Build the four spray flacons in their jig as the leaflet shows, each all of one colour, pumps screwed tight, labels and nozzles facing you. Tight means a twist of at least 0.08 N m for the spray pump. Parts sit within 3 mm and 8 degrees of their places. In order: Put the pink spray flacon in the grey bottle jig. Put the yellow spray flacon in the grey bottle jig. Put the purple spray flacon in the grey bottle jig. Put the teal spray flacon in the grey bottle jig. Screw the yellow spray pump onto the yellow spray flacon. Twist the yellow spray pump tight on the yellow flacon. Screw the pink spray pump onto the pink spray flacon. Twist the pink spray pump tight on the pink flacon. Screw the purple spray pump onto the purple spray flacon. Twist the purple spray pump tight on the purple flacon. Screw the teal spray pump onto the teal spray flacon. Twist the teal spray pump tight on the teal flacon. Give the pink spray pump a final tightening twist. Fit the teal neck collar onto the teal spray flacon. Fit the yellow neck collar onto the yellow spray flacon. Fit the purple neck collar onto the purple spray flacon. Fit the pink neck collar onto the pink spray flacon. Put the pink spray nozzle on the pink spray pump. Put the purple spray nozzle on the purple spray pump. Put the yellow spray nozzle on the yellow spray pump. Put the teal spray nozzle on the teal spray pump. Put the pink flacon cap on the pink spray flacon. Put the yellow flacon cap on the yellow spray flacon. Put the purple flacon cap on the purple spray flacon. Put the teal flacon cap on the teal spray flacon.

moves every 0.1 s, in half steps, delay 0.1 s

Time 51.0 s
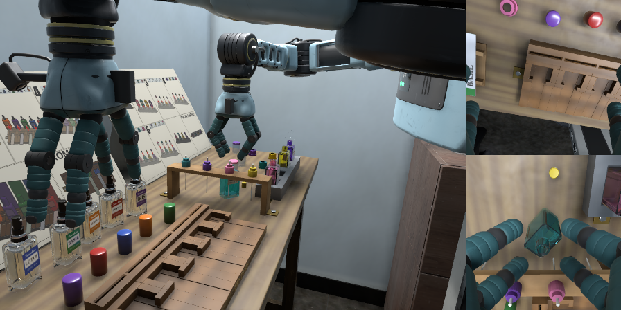C516 R503551440500600501595501468027t518477630i519521630m481522630r481480630e549499501 L464535340501600500513500599112t519566631i519434631m481434631r481566631e526490296

R502530504t500504500i500494499m500494499r500506499
R503528503t500497502i500503502m500503502r500497502
R504522501t500499500i500503501r500497501
R503514500t500498500
Rm500502501
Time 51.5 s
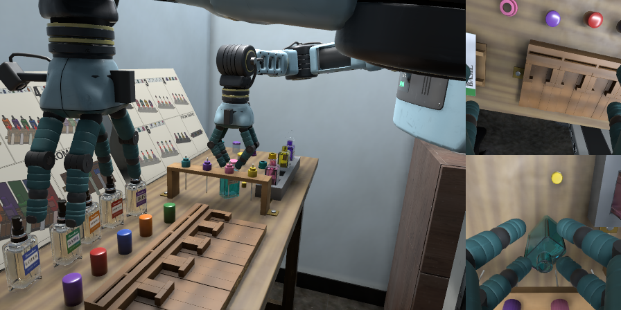C516 R503557441500600501595500468025t518478631i519519631m481520630r481481630e549501502 L464535340501600500513500599112t519566631i519434631m481434631r481566631e526490296

hold
R501502501m500502500
hold
Rt500500501m500502501
Rt500511501i500490501m500491501r500510501
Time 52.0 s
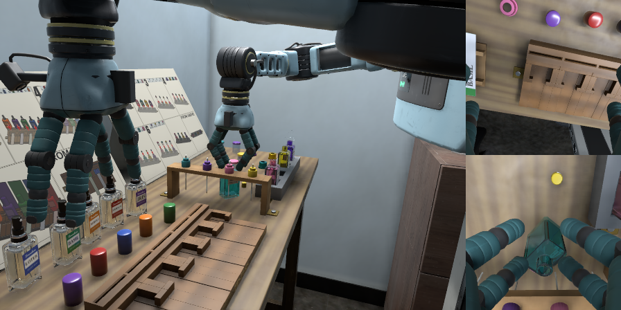C516 R503557441500600500595500468027t518478631i519521631m481521630r481479631e549502502 L464535340501600500513500599112t519566631i519434631m481434631r481566631e526490296

Rt500502500i500496499m500497500r500504499
Rt500506497i500488496m500489496r500511496
Rt500508495i500484492m500481492r500518492
Rt500512495i500481491m500479490r500521490
Ri500487493m500483492r500517492
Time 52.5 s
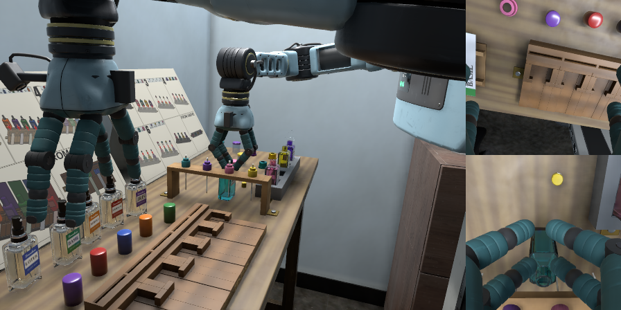C516 R503558441500600501595501468002t518488628i519507626m481514629r481487629e550502502 L464535340501600500513500599112t519566631i519434631m481434631r481566631e526490296

Rt500504498i500494497
hold
Rr500517492
Rt500503499
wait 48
R500494500
R500490500
R501486501
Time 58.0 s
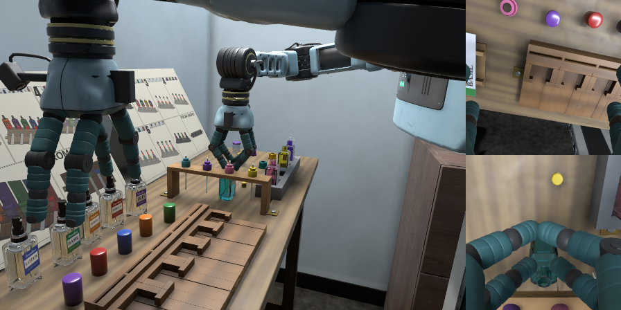C516 R503557441500600501595501468000t518490627i519503625m481514629r481487629e549502502 L464535340501600500513500599112t519566631i519434631m481434631r481566631e526490296

R501482501
R504480501
R504480501
R504482501
R503486500
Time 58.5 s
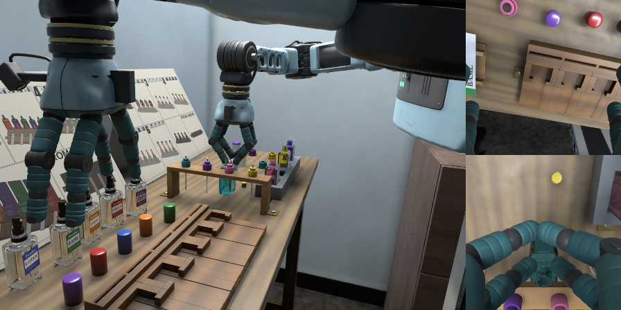C516 R503554441499600501595501468000t518490627i519503625m481514629r481487629e549500502 L464535340501600500513500599112t519566631i519434631m481434631r481566631e526490296

hold
hold
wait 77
R501496501
R505494507
R506490511
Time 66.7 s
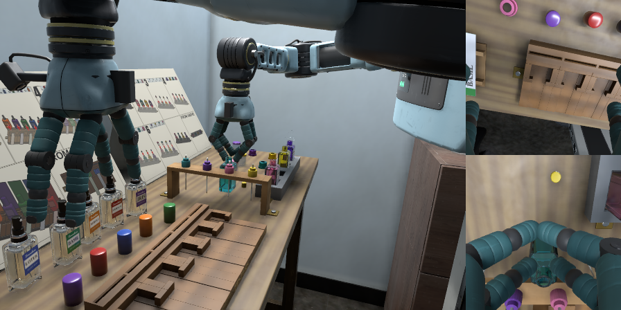C516 R503552441500600501595501468000t518490627i519503625m481514629r481487629e549500502 L464535340501600500513500599112t519566631i519434631m481434631r481566631e526490296

R511488521
R514484526
R518484536
R524484542
R530488550
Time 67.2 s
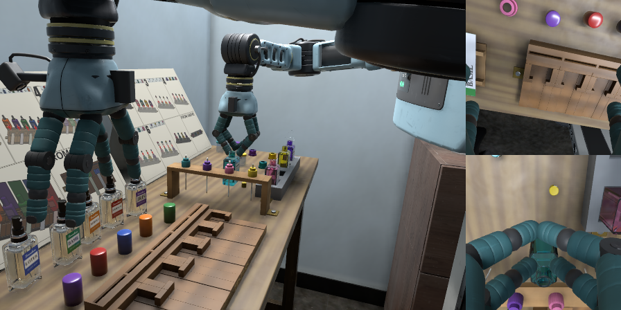C516 R505550446499600501595501468000t518490627i519503625m481514629r481487629e552499505 L464535340501600500513500599112t519566631i519434631m481434631r481566631e526490296

R535492554
R538494557
R538494557
R538494559
R538494559
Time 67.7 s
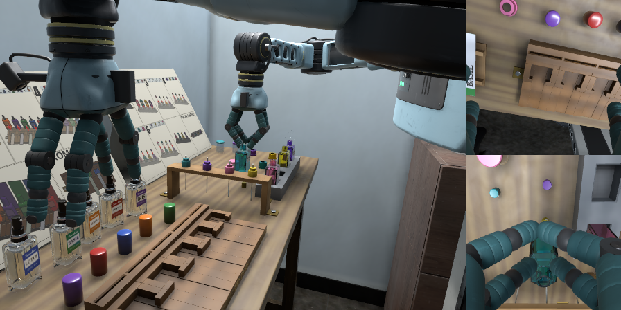C516 R512548457499600500595501468000t518490627i519503625m481514629r481487629e563497513 L464535340501600500513500599112t519566631i519434631m481434631r481566631e526490296

R540494556
R544494549
R551496536
R555496523
R556496511
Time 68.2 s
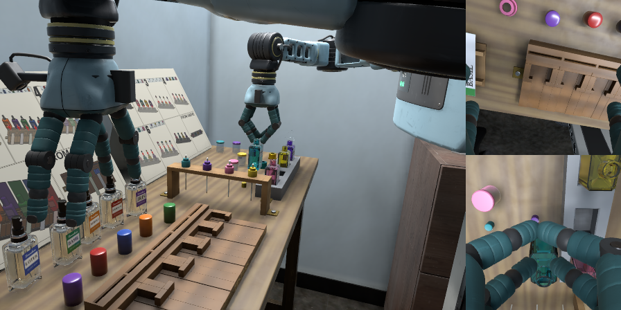C516 R521547467499600500595501468000t518490627i519503625m481514629r481487629e576495519 L464535340501600500513500599112t519566631i519434631m481434631r481566631e526490296

R554496501
R551498495
R549500494
R544500494
R535500494
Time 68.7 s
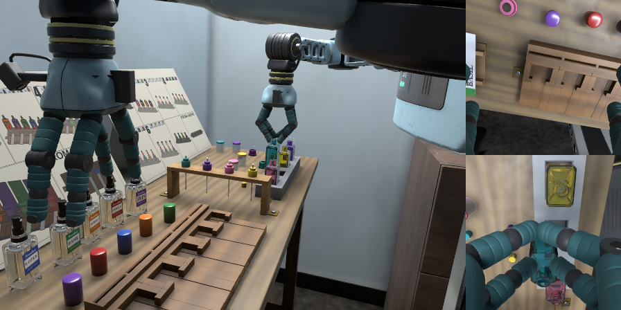C516 R531547467499600501595501468000t518490627i519503625m481514629r481487629e585493521 L464535340501600500513500599112t519566631i519434631m481434631r481566631e526490296

hold
R511498497
hold
hold
hold
hold
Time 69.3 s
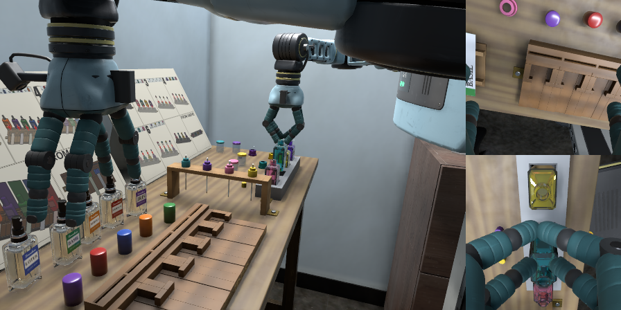C516 R535547467500600501595501468000t518490627i519503625m481514629r481487629e588493522 L464535340501600500513500599112t519566631i519434631m481434631r481566631e526490296

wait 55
R501504499
R500510497
R500512497
R501512496
R503512497
R501514499
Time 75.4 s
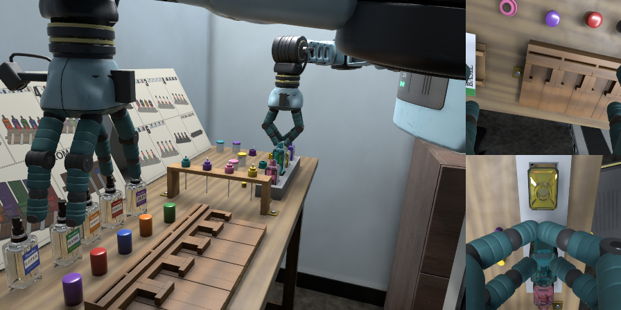C516 R535549466500600501595501468000t518490627i519503625m481514629r481487629e587493521 L464535340501600500513500599112t519566631i519434631m481434631r481566631e526490296

R503514500
R503514500
hold
hold
hold
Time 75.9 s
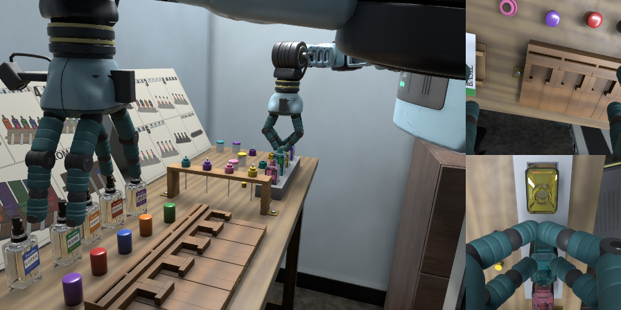C516 R535552466500600501595501468000t518490627i519503625m481514629r481487629e587494521 L464535340501600500513500599112t519566631i519434631m481434631r481566631e526490296

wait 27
R501500499
R501504499
R501508499
R501512501
R501512501
R501514501
